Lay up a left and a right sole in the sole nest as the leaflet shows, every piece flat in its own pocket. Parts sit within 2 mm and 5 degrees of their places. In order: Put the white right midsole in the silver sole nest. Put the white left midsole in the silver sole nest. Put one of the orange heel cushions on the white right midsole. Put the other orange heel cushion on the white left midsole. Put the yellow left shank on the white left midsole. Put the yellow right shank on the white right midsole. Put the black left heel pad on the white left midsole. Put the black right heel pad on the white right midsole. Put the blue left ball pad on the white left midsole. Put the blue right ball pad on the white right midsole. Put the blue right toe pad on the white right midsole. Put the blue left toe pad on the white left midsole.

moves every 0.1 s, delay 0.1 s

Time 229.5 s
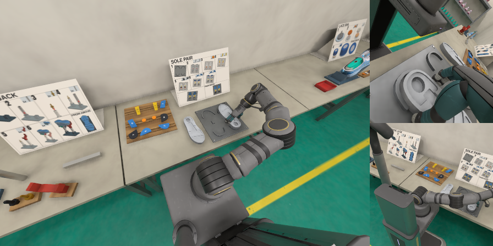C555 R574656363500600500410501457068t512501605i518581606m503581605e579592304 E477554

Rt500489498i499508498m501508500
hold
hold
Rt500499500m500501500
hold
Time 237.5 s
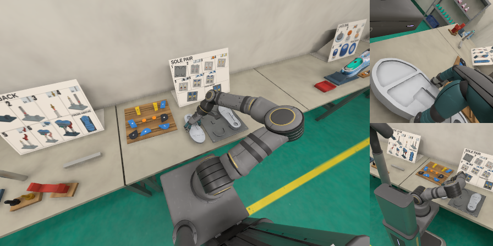C555 R512652349500600500409500459063t513499605i517577607m503572605e571575301 E477554

hold
hold
R500494500500505500500
R500488501500510500500t501533498i500486501
R502481502501516500500
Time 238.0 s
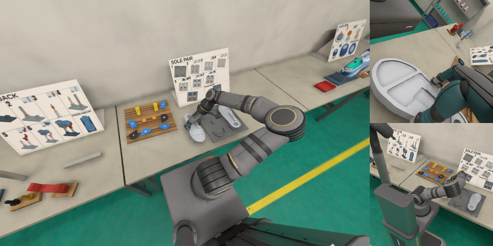C555 R512650349500600500407500463063t512499605i517577607m503572605e571573299 E477554

R503479505501520500500
R505482505500522500500
R505487506500523500500
R505492506500523500500
R505495507500523500500
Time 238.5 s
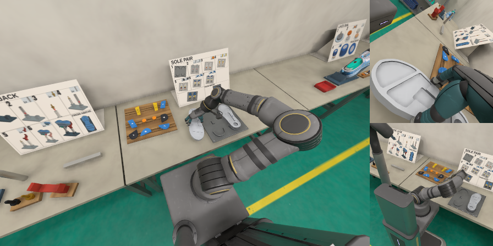C555 R514643351501600501400501495063t512499605i518577607m503572605e570567290 E477554

R506497507500523500500
R507497507500523500500
R508498507500523500500
R508498508500523500500
R508498508500523500500
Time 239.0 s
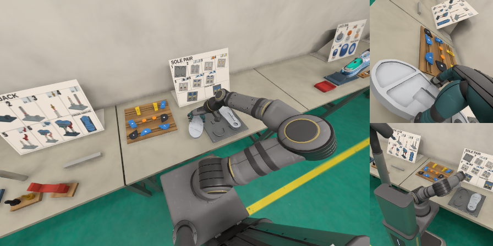C555 R516642354501600501405501530063t512499605i518577607m503572605e566562282 E477554

R508498508500523500500
R509498508500523500500
R510499508500523500500
R511499508500523500500
R510499508500523500500
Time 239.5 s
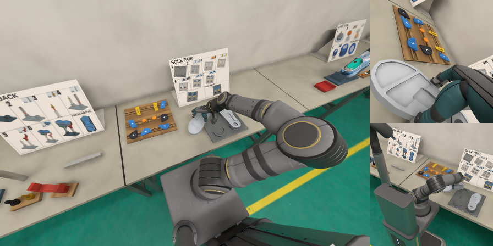C555 R520641357501600500421501561063t512499605i518577607m503572605e560557277 E477554

R510499507500523500500
R509499506500523500500
R509499505500523500500
R510499506500523500500
R509499506500523500500
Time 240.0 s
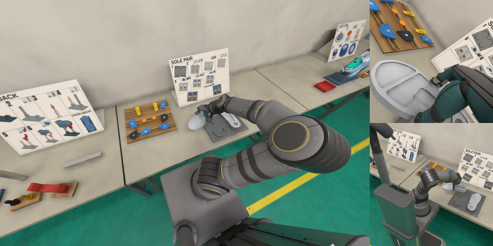C555 R525641359501600500448501585063t512499605i518577607m503572605e551551274 E477554

R509500505500524500500
R509500504500524499500
R510500504500523499500
R510500504500523500500
R510500504500523500500
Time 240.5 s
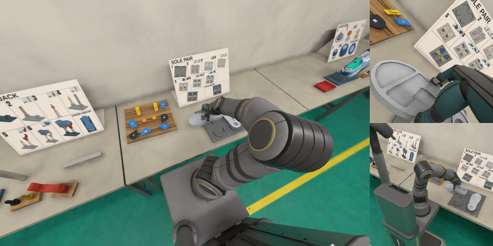C555 R529641361501600499481501598063t512499605i518577607m503572605e537547274 E477554

R510501503500523500500
R509502503500523500500
R509502502500523500500
R509502503500523500500
R509501503500523500500
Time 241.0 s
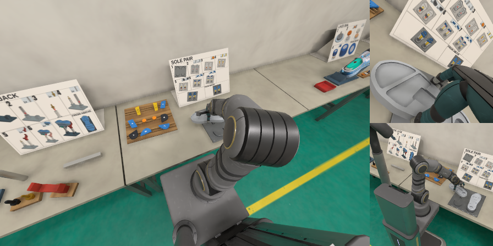C555 R533641362501600499516501599063t512499605i518577608m503572605e526546275 E477554

R509501503500523500500
R510501503501524500500
R511501503501524500500
R511501503501524500500
R510502503500523500500
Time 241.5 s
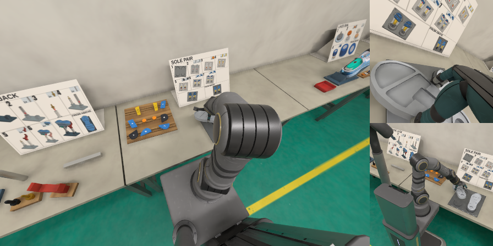C555 R537642363500600499550501587063t512499605i518577608m503572605e523546278 E477554

R510502502500523500500
R510503502500523500500
R509504502500524500500i499488501m501488499
R509507501500524499500
R509509501500523499500
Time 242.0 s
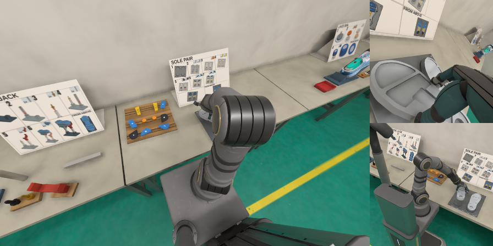C555 R541644364500600499577501563063t512499605i517577608m504572606e524546285 E477554

R510511501500522500500
R508510501500518500500
R506507501500513500500
R503504500500507500500
R501501500500503500500
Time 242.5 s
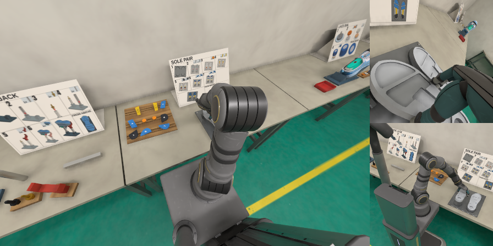C555 R544648364500600500591500542062t512500605i517577608m504573606e525548292 E477554

hold
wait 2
R500501500501500500500
R500502500504501500500
R500503500507501501500
R499505500508501501500
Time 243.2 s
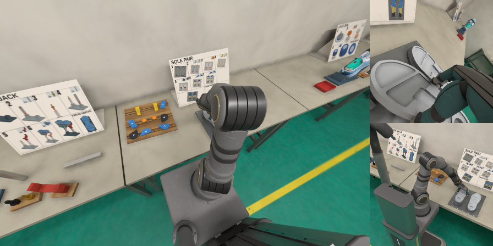C555 R544648364500600502591499541062t512500605i517576608m504573606e524548292 E477554

R499506499507501501500
R499507500
R500507500
R500507501
R500507501
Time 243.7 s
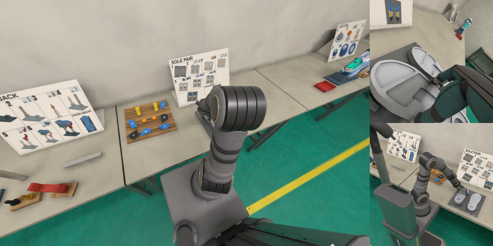C555 R544651364499600510592497540062t512500605i517576608m504573606e524548293 E477554

R500507501
R500506501
R500505500
hold
hold
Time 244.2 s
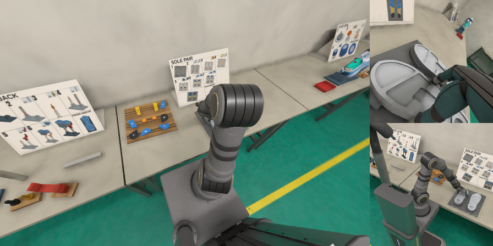C555 R544654364499600510592497540062t512500605i517576608m504573606e525549295 E477554

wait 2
R500500501501500501500
R500501501502500501500
R500502500503500501500
R500503499503500501500
R500503499503499501500
